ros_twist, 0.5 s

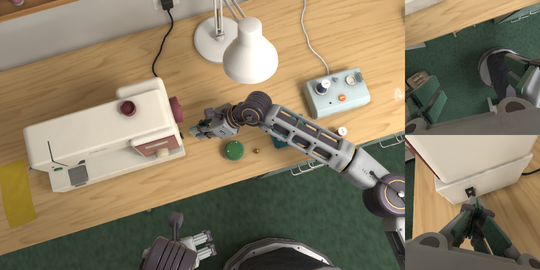R 732 144 65, 8 69 -72, 81 -47 -36, 0. L 430 270 323, 0 0 -100, 0 -100 0, 112. Camera 495 183 1201, 19 -4 -98, -29 -96 -2

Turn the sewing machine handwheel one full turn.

right_twist: {linear: {x: 0.002, y: -0.018, z: 0.039}, angular: {x: 0.23, y: 0.48, z: -0.25}}
right_gripper: {position: 0.014}
left_twist: {linear: {x: 0.000, y: 0.000, z: 0.000}, angular: {x: 0.00, y: 0.00, z: 0.00}}
left_gripper: {position: 0.112}
